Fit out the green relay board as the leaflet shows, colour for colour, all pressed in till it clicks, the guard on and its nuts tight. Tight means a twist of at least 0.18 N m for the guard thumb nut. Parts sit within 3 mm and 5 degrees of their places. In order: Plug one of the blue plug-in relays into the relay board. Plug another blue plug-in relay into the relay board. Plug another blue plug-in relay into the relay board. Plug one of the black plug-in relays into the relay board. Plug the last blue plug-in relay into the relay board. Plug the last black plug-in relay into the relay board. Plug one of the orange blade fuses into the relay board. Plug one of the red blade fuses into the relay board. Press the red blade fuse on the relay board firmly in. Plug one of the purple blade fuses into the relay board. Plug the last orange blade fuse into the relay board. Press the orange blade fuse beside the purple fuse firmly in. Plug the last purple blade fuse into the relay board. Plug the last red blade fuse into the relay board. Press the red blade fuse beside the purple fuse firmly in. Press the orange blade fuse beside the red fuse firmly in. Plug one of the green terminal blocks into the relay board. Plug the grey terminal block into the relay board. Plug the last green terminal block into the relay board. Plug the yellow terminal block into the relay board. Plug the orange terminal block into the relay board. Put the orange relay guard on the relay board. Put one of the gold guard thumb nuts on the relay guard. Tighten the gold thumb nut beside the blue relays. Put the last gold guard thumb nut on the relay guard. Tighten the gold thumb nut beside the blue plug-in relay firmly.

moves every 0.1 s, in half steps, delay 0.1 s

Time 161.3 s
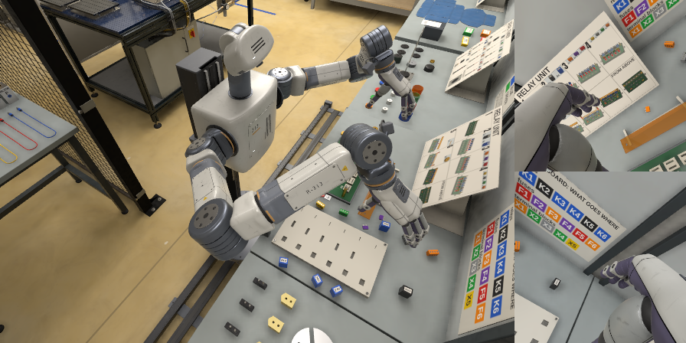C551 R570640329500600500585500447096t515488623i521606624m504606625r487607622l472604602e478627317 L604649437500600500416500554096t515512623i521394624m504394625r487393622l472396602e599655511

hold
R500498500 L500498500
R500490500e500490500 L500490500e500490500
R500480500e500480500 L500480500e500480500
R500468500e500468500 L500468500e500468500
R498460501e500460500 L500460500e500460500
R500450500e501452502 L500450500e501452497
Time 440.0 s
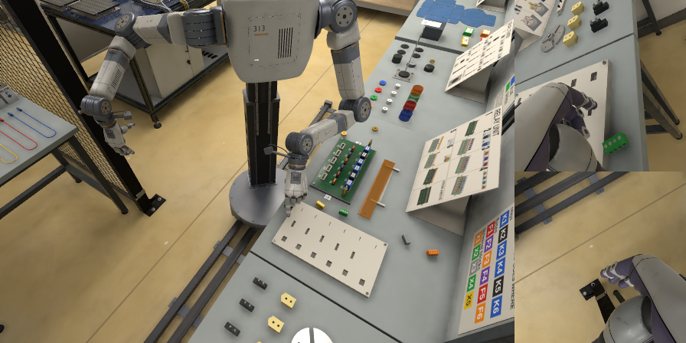C551 R364702462513571569488570430096t515488623i521606624m504606625r487607622l472604602e381617516 L524716391500600500511500599067t515509624i515399625m507457574r490460566l479461559e591674470

L498514501t500487500i500511500
L501516502t500487500i500511500
L500516500t500488500i500510500
L500516500t500489500i500511500
L500516500t500490500i500512500
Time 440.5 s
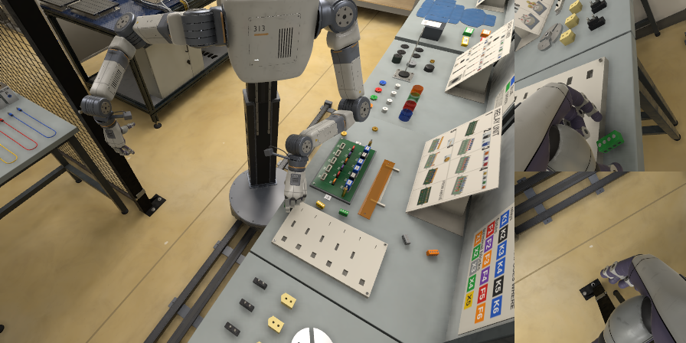C551 R364702462513571569488570430096t515488623i521606624m504606625r487607622l472604602e381617516 L524719392499600500511500599035t515488624i515419626m507457574r490460566l479461559e591675471

L500510500t500491500i500506500
L500508500t500501500
Lt500493498i501512497m500500499r500499499l500500499
Lt500497500i500503500m499500500r500500501l500500501
Lt501491498i501509498m500500499r500499500l500500499
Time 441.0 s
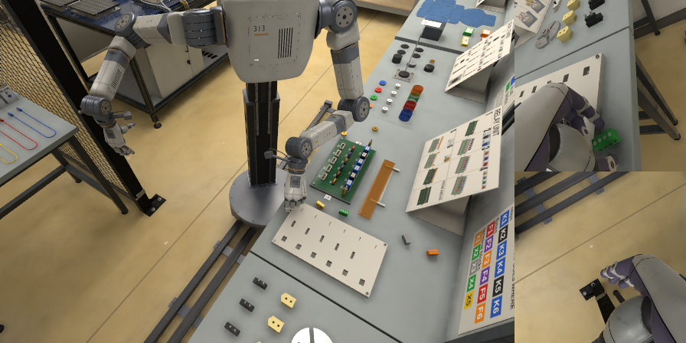C551 R364702462513571569488570430096t515488623i521606624m504606625r487607622l472604602e381617516 L524721392499600500511500599019t515478624i515432625m507457574r490460565l479461559e590675471

Lt500500501i499496501m500500501r500500501l500500501
hold
Lt500499501i500501501
Lt500496500i500504500
Lt500495500i500505500
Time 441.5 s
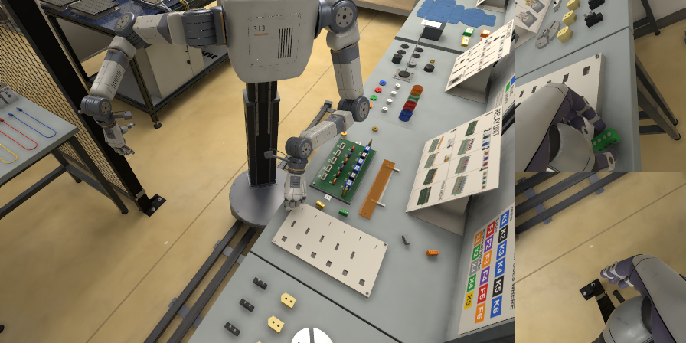C551 R364702462513571569488570430096t515488623i521606624m504606625r487607622l472604602e381617516 L524721392499600500511500599014t515474624i515433625m506457574r490460566l478461560e590675471

Lt499495500i500505500
Lt500496500i501505500
Lt500496500i501505500
Lt500498500
Lt500495498i500505498m500500499r500500499l501500499
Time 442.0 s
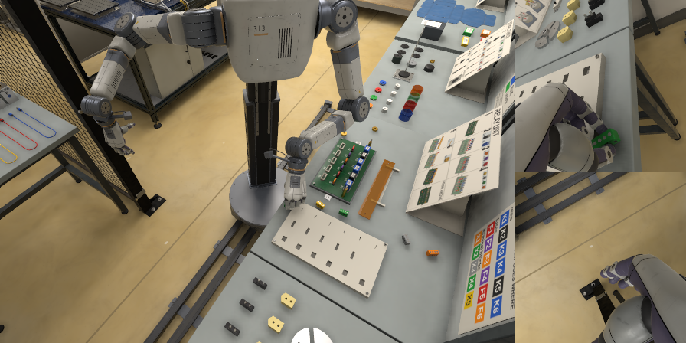C551 R364702462513571569488570430096t515488623i521606624m504606625r487607622l472604602e381617516 L524721392499600500511500599004t515467625i516440626m506457574r490460566l478461560e590675471

Lt501490497i501510496m500500497r500500497l501500497
Lt501486495i502514495
L500498500i502513495m500500497r500500497l501500497
L500492500t502486495m500500497r500500497l501500497
L500480500t502487496i502513495m500500497r500500497
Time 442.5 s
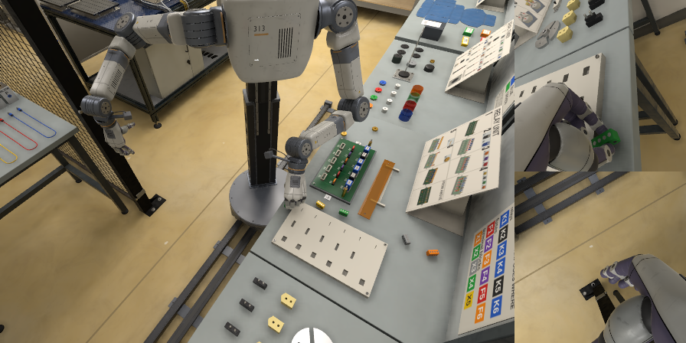C551 R364702462513571569488570430096t515488623i521606624m504606625r487607622l472604602e381617516 L524721392499600500511500599001t515466624i516442625m506457571r490460563l479461557e590675471

L500466500m500500497r500500497l500500498
L499462498m500500497r500500497l500500498
L499470498
L499484498m500500497r500499498l500499498
L500494500
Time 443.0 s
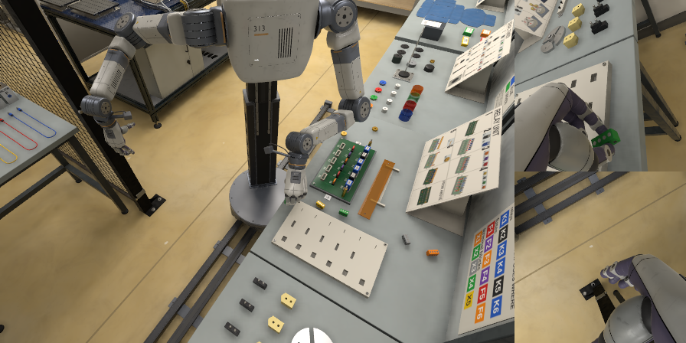C551 R364702462513571569488570430096t515488623i521606624m504606625r487607622l472604602e381617516 L524715392499600500511500599002t515466624i516442625m507456567r490460559l479461553e591675470

Lm500500497l500499499
Lm500499498r499499499l500499499
hold
L500498500500498500500
L505490504500496500500r500499499l500499500
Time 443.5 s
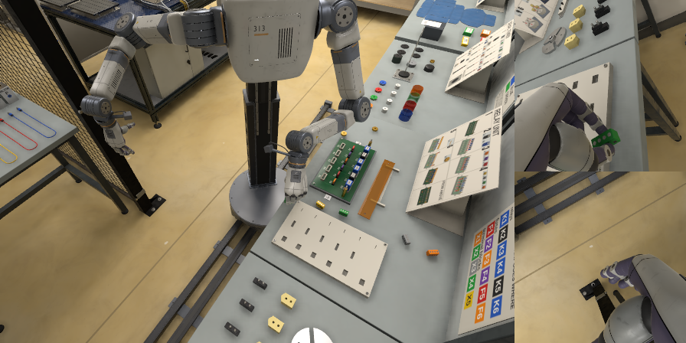C551 R364702462513571569488570430096t515488623i521606624m504606625r487607622l472604602e381617516 L524714392499600500511500599002t515466624i516442625m507455563r490459557l478459551e591675470

L511480512500492500500
L531476531500478500500
L550476548500462500500e514506545
L571486570502448499500e517508568
L585494583501436497500e515508585
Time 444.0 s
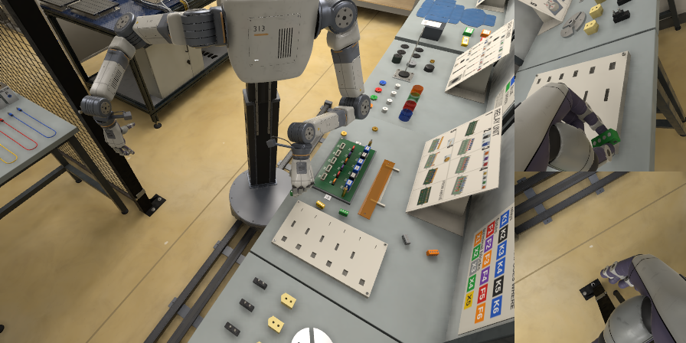C551 R364702461513571569488570430096t515488623i521606624m504606625r487607622l472604602e381617516 L531709398499600499493500600002t515466624i516442625m507455563r490458556l478458551e592675475

L593500593501430497500
L592500591499428498500
L595502592500428500500
L594502590502430499500e506492588
L588504584501434497500e507488578
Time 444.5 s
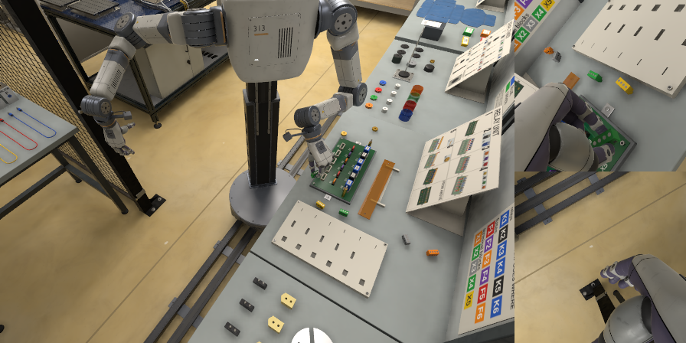C551 R364702462513571569488570430096t515488623i521606624m504606625r487607622l472604602e381617516 L553709420499600499439500579002t515466624i516442625m507455563r490458556l478458551e595676498

L577506572501442497500e504488564
L557518553501456497500
L535526533502472499500
L516526516
L506518506
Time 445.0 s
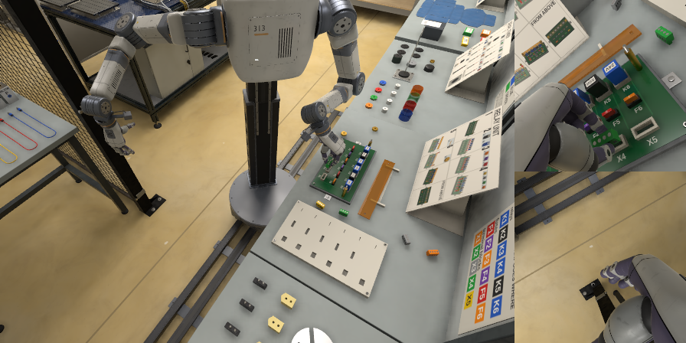C551 R364702462513571569488570430096t515488623i521606624m504606625r487607622l472604602e381617516 L568712434500600499414500551002t515466624i516442625m507455563r490458556l478458551e596674513

L502510499
L500504500
hold
hold
L500504500
L503506501
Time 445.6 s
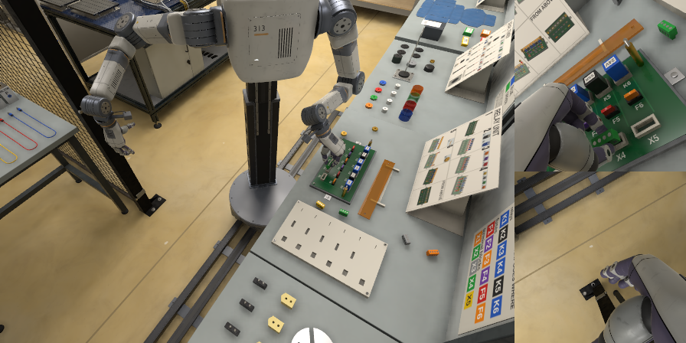C551 R364702462513571569488570430096t515488623i521606624m504606625r487607622l472604602e381617516 L568714434500600500414500551002t515466624i516442625m507455563r490458556l478458551e596673514

L503508501
L501508502
L500508500
L499508498
hold
